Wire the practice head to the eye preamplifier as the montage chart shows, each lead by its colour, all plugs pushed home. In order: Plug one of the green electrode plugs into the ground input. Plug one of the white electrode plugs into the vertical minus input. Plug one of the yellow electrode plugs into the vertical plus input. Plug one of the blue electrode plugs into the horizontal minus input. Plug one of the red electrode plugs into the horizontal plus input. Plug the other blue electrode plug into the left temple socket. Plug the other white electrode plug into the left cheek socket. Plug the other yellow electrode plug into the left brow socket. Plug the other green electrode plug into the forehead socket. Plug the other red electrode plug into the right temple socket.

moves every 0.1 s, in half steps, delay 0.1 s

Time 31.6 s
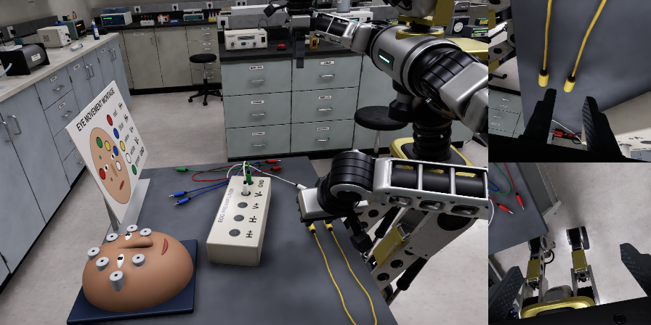C529 R535555500500600500506500600110e545532565 L530612389493582557401500487025e602563336

L498530523500504500500
L498524517
L497520511
L497514509
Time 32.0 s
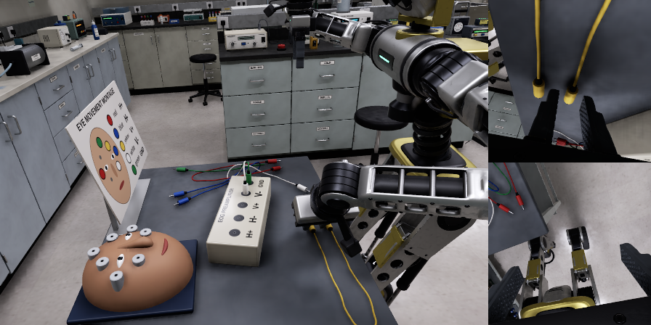C529 R535555501500600500506500600110e545532565 L530618393494582557401500490025e598559335

L499510507
L500506503
hold
L500502500
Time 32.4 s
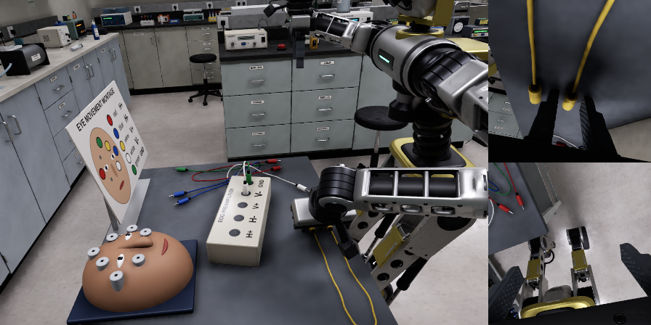C529 R535555501500600500506500600110e545532565 L529620394494582557401500490025e597558335

L500502500500500500475
hold
hold
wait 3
L500484500499504504500
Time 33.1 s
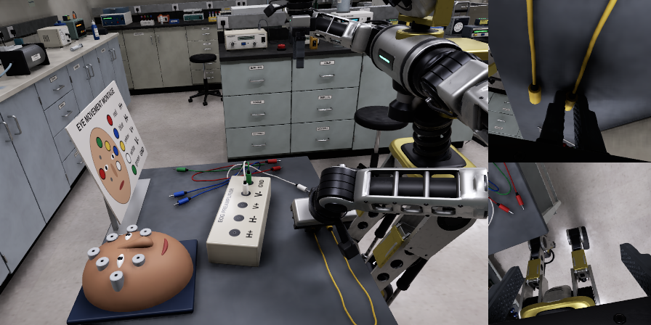C529 R535555501500600500506500600110e545532565 L529620394494582557401500490012e597558335

L499466499498512514500
L493454499498526531500
L487452499497542547500
L482454499494548552500
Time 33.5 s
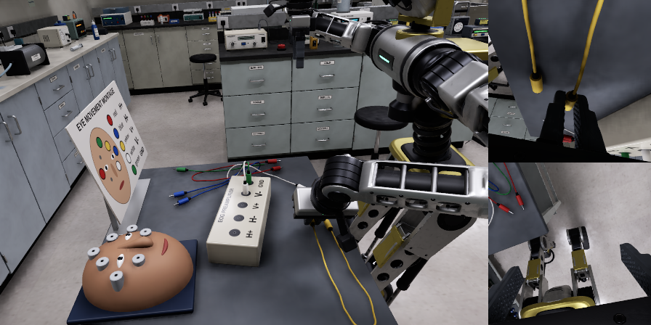C529 R535555501500600500506500600110e545532565 L528613394489581557401484504012e602564337

L477456501493548554500
L473458502490546554500
L470462502486546556500
L468464502486546556500
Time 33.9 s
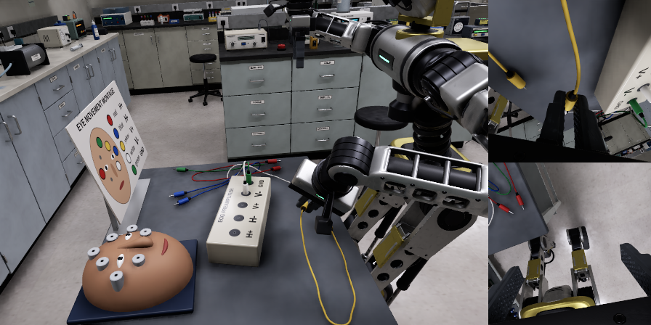C529 R535555501500600500506500600110e545532565 L523603394477578558423449538011e603568338

L465464502484544554500e493498499
L463466504482544554500
L463468504479544557500
L462472505477542556500
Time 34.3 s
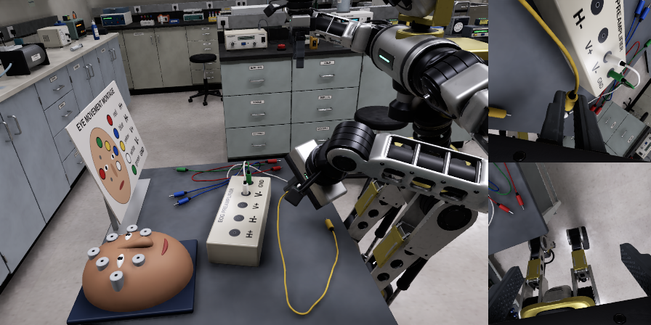C529 R535555501500600500506500600110e545532565 L516596395465574558466433566011e601567337

L462472505476540554500
L461472507473540554500
L461472507470538555500
L458474507468538555500
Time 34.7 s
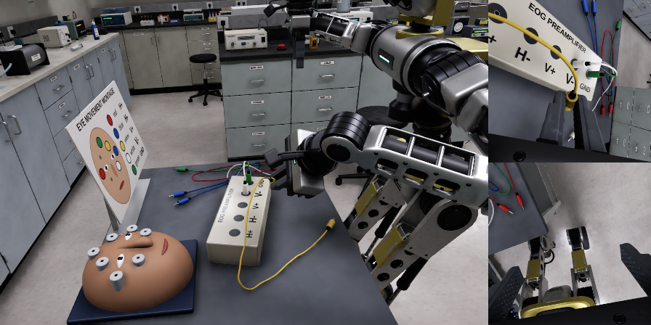C529 R535555501500600500506500600110e545532565 L508591396455569557510440580011e598566337

L458476507468538555500
L458482507466536553500e481470493
L459494508466532550500
L466518509471526542500
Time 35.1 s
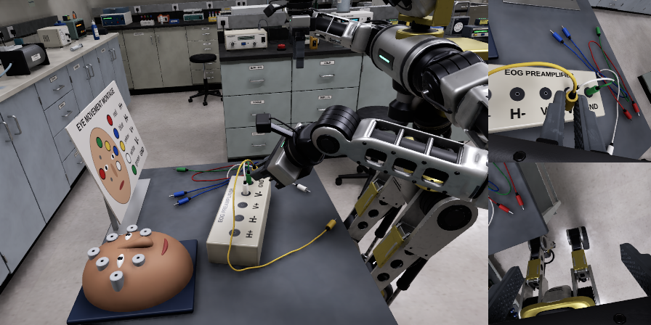C529 R535555501500600500506500600110e545532565 L498585398443561555555478581011e593559335

L473538511480518530500
L482548510488510516500
L489546509
L494538506
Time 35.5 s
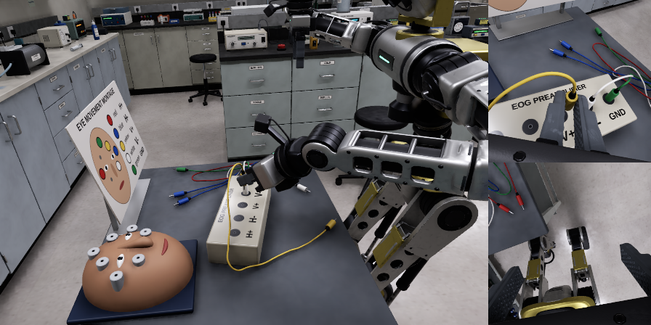C529 R535555500500600500506500600110e545532565 L493593400438557554566500575011e588549335

L496530504
L496518502
hold
hold
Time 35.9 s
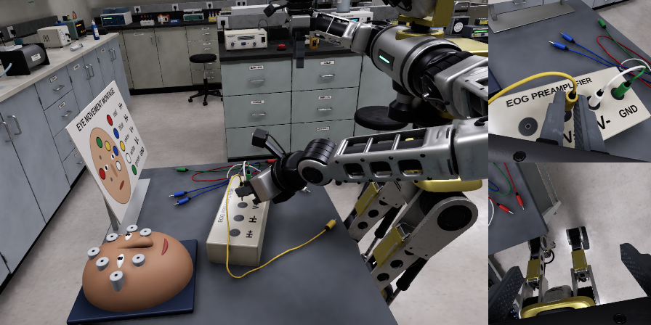C529 R535555501500600500506500600110e545532565 L492599401438557554566500575011e583542336

hold
L503504500
L504510498
L503514497
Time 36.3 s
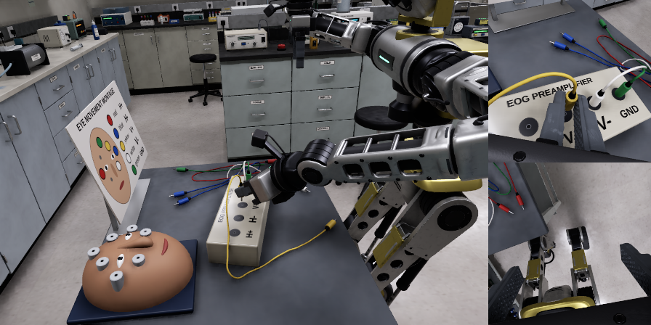C529 R535555501500600500506500600110e545532565 L492599401438557554566500575011e584542336

L500514497
L500514500
L500514500
L500512500
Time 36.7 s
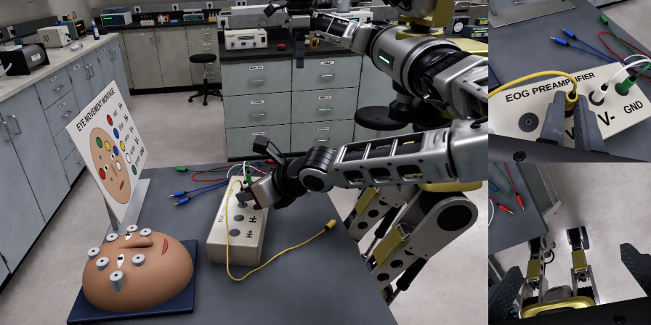C529 R535555501500600500506500600110e545532565 L492602401438557554566500575011e582541336

hold
hold
hold
L501516501
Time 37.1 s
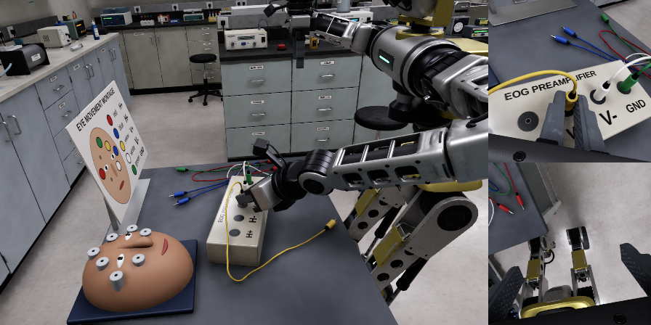C529 R535555501500600500506500600110e545532565 L492603401438557554566500575011e582541336

L501530501
L501536501
L503536500
L501538499
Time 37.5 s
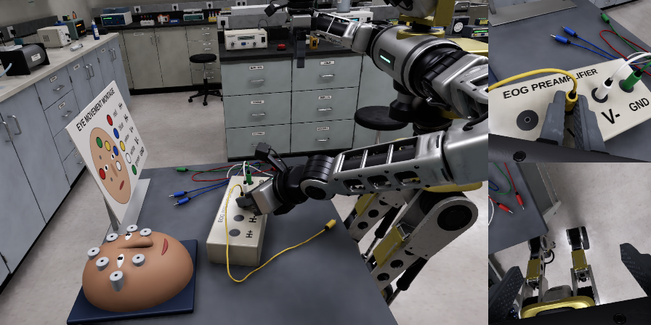C529 R536555501500600500506500600110e545532565 L492605401436555554566501575012e581541336

hold
hold
L504516498
L504498498
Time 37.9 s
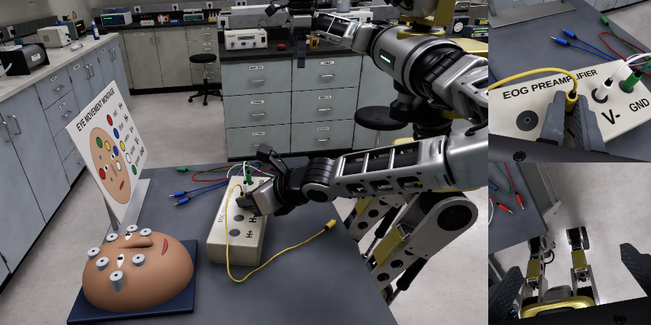C529 R536555501500600500506500600110e545532565 L492605401436555555566501576012e581543336

L503494500
hold
hold
L503494500500500500500
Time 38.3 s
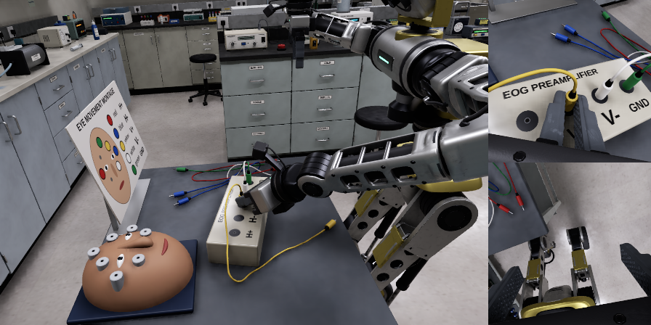C529 R535555501500600500506500600110e545532565 L492605401438557554566500575011e580540337

hold
hold
L504494498500500500514
L504494498500500500512
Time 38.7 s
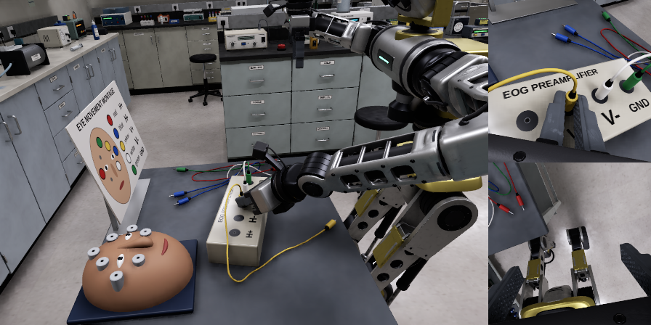C529 R535555501500600500506500600110e545532565 L492604401438557554565500576025e580540337

hold
hold
L500500500
L506488494
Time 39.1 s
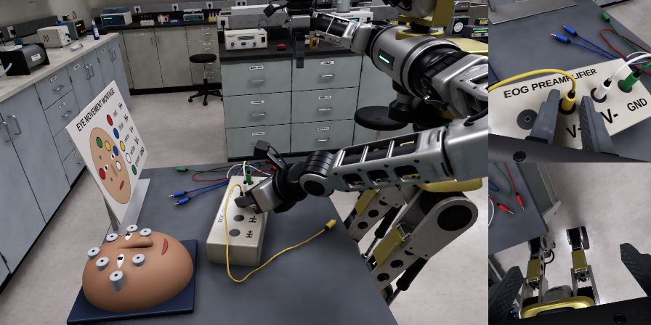C529 R535555501500600500506500600110e545532565 L493604400438557553565500576023e581540336

L512478490e555574489
L517468488e572632497
L522458480
L529444470
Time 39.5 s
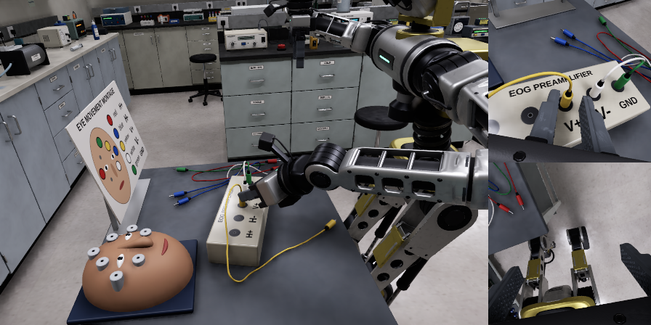C529 R535555500500600500506500600110e545532565 L495598398438557554565500576023e591555335

L536422471
L531406479500502500509
L500402506
L470412532
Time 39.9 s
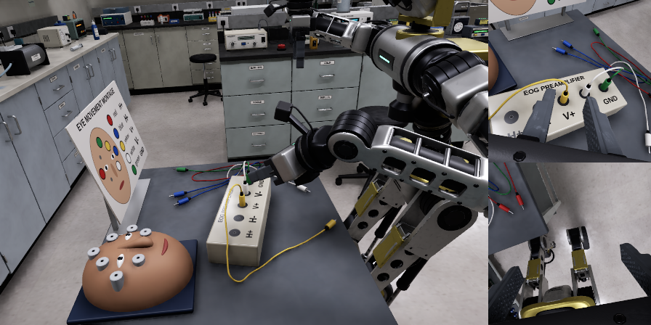C529 R535555500500600500506500600110e545532565 L501578394438557554566500576032e599567337

L455438545
L460466542
L477486525
hold
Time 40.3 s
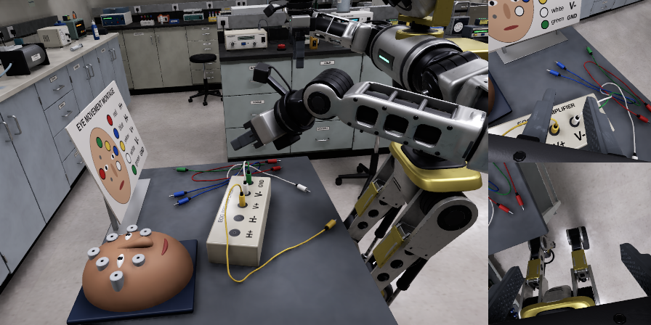C529 R535555501500600500506500600110e545532565 L493569402438557554566501575032e588548335

hold
hold
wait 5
Le500502500
Le500502500
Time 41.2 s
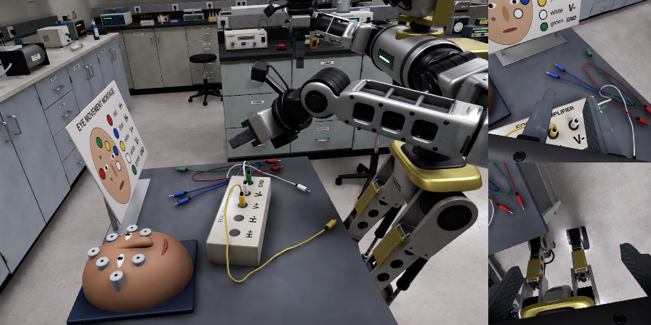C529 R535555501500600500506500600110e545532565 L493569402438557554566500575032e588548335

Le500502500
Le500500500
L499500499
hold
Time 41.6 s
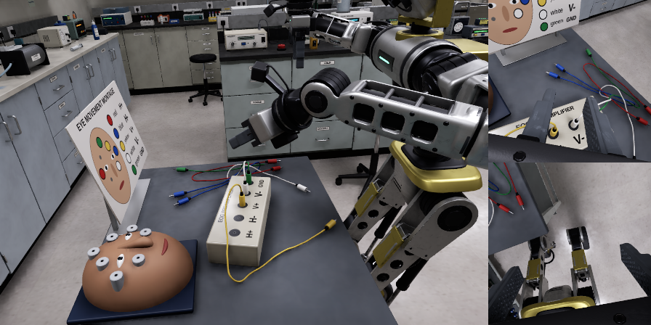C529 R535555501500600500506500600110e545532565 L493569402438557554566500575032e588548335

hold
L492500509485504505500
L482502519469510512500
L468506531458516515500
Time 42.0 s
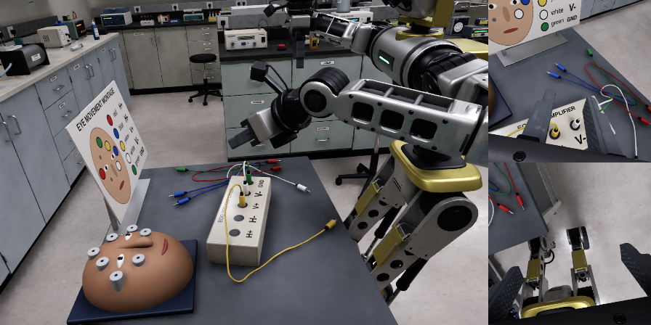C529 R535555500500600500506500600110e545532565 L491569403438559551567508573032e585541336

L460510536449520516500
L453510544444522516500
L449508551440526514500
L449506554438530513500
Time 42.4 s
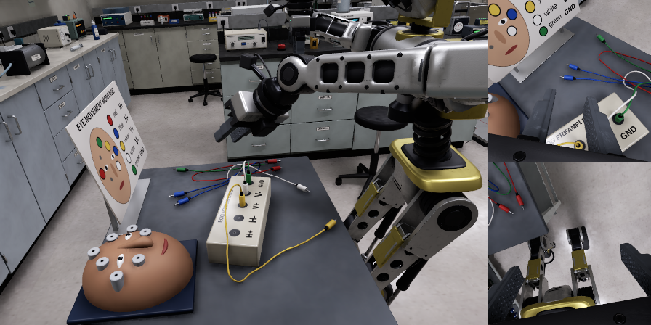C529 R535555500500600500506500600110e545532564 L482572411437569536575541553032e568516348

L450506552437532512500
L453518547436532506500
L456532541436532503500
L464548535439534500500
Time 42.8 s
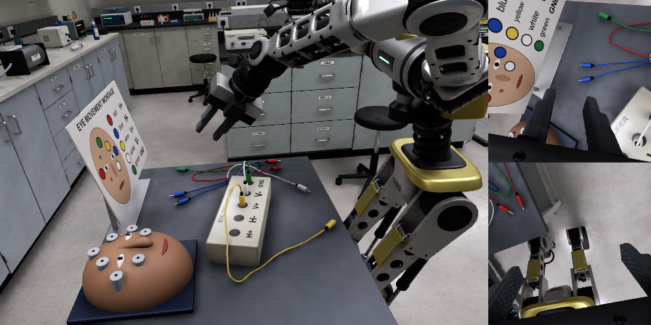C529 R535555501500600500506500600110e545532564 L473574421438577518579560515032e555505364

L471558528439536497500
L478564520440536493500
L482566513442536489500
L482568510442536486500
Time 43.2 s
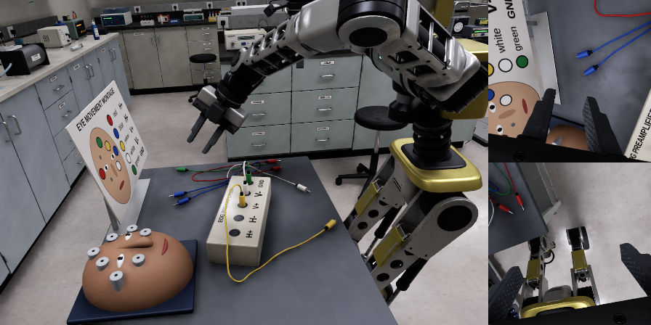C529 R535555500500600500506500600110e545532565 L466587428443582495577551461032e535520376

L483572506442536483500
Re500492503 L482570508441534480500
Re500482508 L475564512437526476500
Re497484509 L471560519441510478500
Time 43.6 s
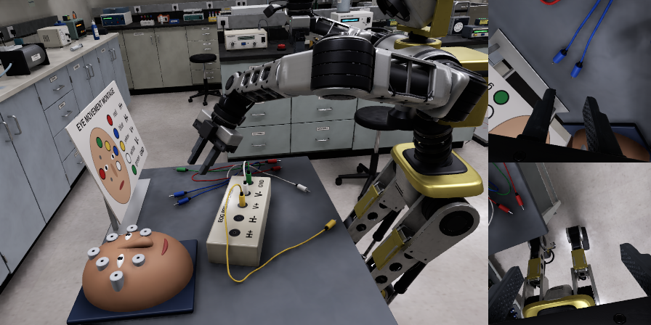C529 R535555501500600500506500600110e545534564 L465600426445583488562531428032e533531377

Re492494506 L468560525446494479500
Re490496505 L467546532451482481500
Re490496505
Re490496505
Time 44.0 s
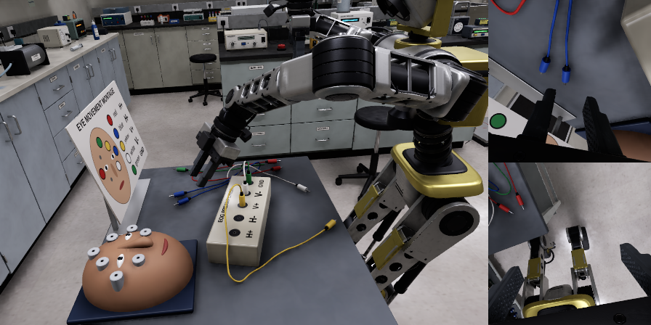C529 R535555500500600500506500600110e546533564 L464606423445583489548520414032e533531376

Re490496505
Re490496505
Re490496505
Re490496505
L500500500500500500500
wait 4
L507470496520484505500
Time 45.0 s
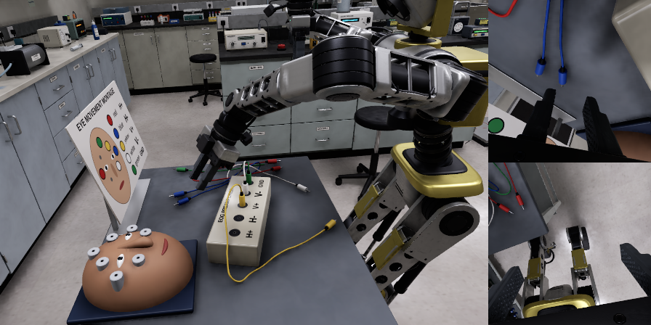C529 R535555501500600500506500600110e546533564 L464607423445583489547519414032e533531376

L515442490540470507500
L522426485553462508500e549476439
L526430484557458507500e556472440
L529432481558456506500e562472443
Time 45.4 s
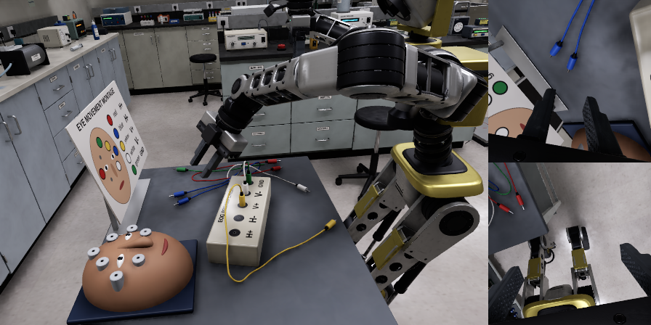C529 R535555500500600500506500600110e546533564 L468593420441581503564549441032e543526364

L533436476559456501500e568478446
L537438472559458498500e572492441
L540442469559460496500
L544448465562462493500
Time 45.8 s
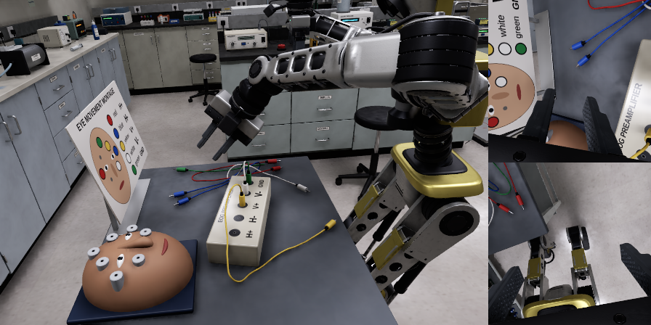C529 R535555501500600500506500600110e546533564 L476579414438576519576564490032e559525351

L548456461562462490500
L550460459556466487500
L547466462548472487500
L528482477529484492500
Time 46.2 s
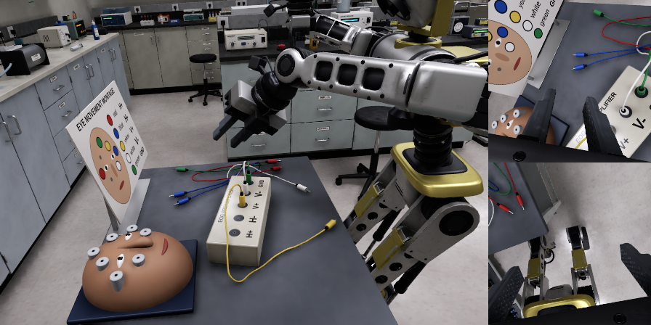C529 R535555501500600500506500600110e546533564 L487570406437570535577552535032e576537339

L508496491
hold
hold
hold
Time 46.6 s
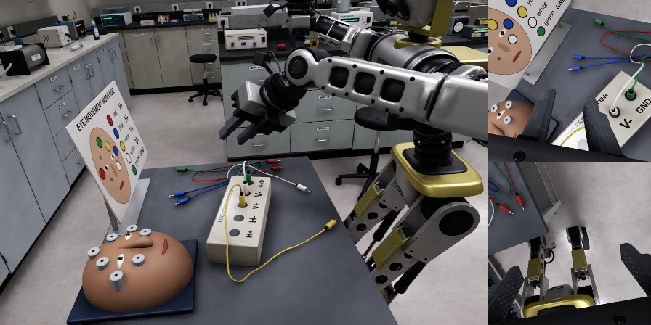C529 R535555501500600500506500600110e546533564 L488569405437569536577550540032e578539338

hold
L498500496500498500500
L498498490500496500500
L500498483499496501500
L498498479499496501500
